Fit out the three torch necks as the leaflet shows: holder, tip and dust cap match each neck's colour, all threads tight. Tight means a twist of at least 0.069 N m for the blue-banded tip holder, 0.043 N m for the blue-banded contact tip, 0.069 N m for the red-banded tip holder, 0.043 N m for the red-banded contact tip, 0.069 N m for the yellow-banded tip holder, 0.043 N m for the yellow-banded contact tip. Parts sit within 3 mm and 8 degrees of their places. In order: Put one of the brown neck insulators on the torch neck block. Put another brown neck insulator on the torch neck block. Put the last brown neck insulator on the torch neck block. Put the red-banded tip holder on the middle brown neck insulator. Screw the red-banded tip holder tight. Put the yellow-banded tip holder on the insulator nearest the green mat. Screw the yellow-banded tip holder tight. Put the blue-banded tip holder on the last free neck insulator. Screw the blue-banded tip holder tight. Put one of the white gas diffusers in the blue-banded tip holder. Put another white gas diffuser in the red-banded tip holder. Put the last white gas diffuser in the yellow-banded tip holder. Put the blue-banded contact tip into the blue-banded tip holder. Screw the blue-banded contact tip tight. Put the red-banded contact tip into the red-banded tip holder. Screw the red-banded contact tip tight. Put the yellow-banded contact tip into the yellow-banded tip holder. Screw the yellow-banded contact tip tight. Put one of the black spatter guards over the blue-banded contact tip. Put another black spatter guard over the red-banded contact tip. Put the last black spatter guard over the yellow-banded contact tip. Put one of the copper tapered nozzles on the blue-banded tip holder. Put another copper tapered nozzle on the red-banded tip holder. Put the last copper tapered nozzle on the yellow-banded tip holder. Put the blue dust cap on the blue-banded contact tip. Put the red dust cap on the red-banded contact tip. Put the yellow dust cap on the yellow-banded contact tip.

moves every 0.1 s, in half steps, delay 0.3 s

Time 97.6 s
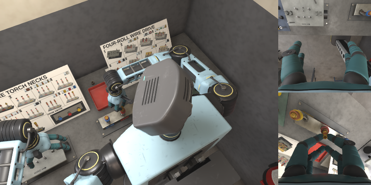C560 R471735365500600500449500414004t519491631i519512630m481507630r481496631e542681394 L415693296501600500587499549112t519566631i519434631m481434631r481566631e429644221

Rt500506497i501489495m500490495r500510495
Rt500507497i501487495m500488495r500512495
Rt500508497i501486494m500487494r500513494
Rt500509496i501485493m500485493r500515492
Ri501485493
R504498500i501485493
Rt500504498i501493497m500493497r500507497
Rt500499500i500501500m500501500r500499500
Rt500497500i500502500m500502500r500497500
Rt500495500i500504500m500504500r500496500
Rt500490500i500510500m500510500r500487500
Rt500492500i500510500
Ri500506500m500508500
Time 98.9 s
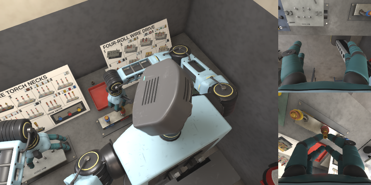C560 R471735365500600500449500414010t519488631i519514631m481509631r481493631e542681394 L415693296501600500587499549112t519566631i519434631m481434631r481566631e429644221

Ri500499500r500495500
hold
hold
R500500496500482500500
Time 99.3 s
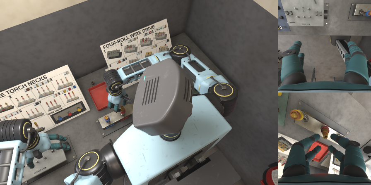C560 R471735365500600500449500414025t519481631i519521631m481519631r481481631e542681394 L415693296501600500587499549112t519566631i519434631m481434631r481566631e429644221

R499500492500460500500
R499498487500430500500
R499498483500406500500
R500500480500390500500
R502500479500384500500
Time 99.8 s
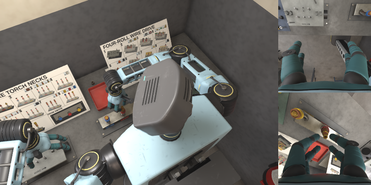C560 R471735365501600500459500409023t519480631i519520631m481519631r481481631e542681393 L415693296501600500587499549112t519566631i519434631m481434631r481566631e429644221

R506500478500382500500
R508498479500382500500
R511498480500382500500
R514498483500382500500
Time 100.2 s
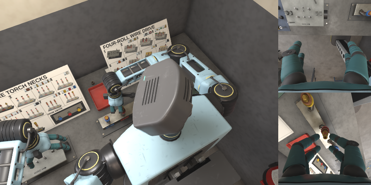C560 R471735361500600500525500403023t519480631i519519631m481519631r481481631e540679393 L415693296501600500587499549112t519566631i519434631m481434631r481566631e429644221

R515498485500382500500
R519498487500382500500
R522500490500382500500
R524500494500382500500
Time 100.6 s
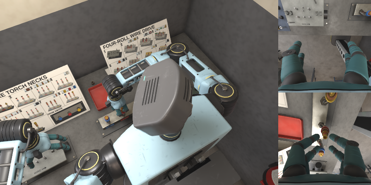C560 R472735359500600501574500433023t519480631i519519631m481519631r481481631e540677394 L415693296501600500587499549112t519566631i519434631m481434631r481566631e429644221

R525500498500380500500
R524500500500380500500
R523500503500380500500
R520498506500382500500
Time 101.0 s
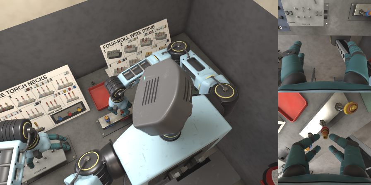C560 R475735357500600501600500492023t519480631i519519631m481519631r481481631e542675395 L415693296501600500587499549112t519566631i519434631m481434631r481566631e429644221

R520498511499382498500
R518498512499382498500
R515500515499382498500
R514498516500382500500
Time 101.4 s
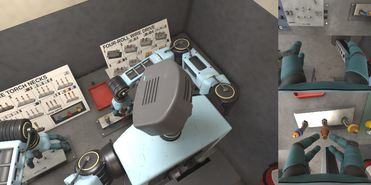C560 R478735358499600501583500556023t519480631i519519631m481519631r481481631e544673396 L415693296501600500587499549112t519566631i519434631m481434631r481566631e429644221

R512498517500382500500
R508498518500382500500
R504500520500382500500
R500500520500380500500
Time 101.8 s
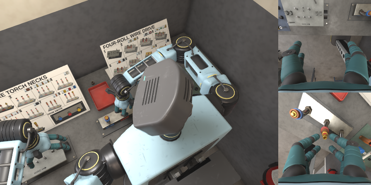C560 R480735360500600500524500597023t519480631i519519631m481519631r481481631e547671397 L415693296501600500587499549112t519566631i519434631m481434631r481566631e429644221

R497500519500380500500
R493500518500380500500
R490500517500382500500
R489500514500382500500
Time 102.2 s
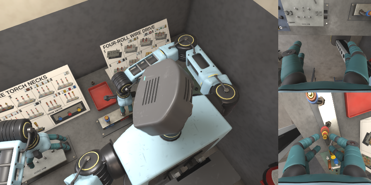C560 R480735363500600500467500594023t519480631i519519631m481519631r481481631e548669398 L415693296501600500587499549112t519566631i519434631m481434631r481566631e429644221

R487500510500382500500
R486500508500384500500
R487500506500400500500
R489500505500420500500
